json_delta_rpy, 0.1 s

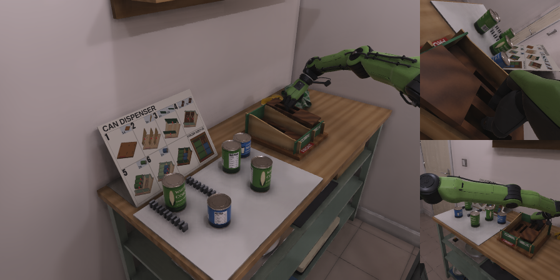R 238 -742 913, 24 -25 -94, 76 65 2, 3, tips 15 33 124, 16 59 125, 7 44 64, -10 38 58. Base. Camera 699 522 1541, -6 -85 -52, -100 9 -2

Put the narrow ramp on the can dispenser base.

{"arm": {"position": {"x": 0.1, "y": 0.3, "z": -2.0}, "grip": 0.00}}
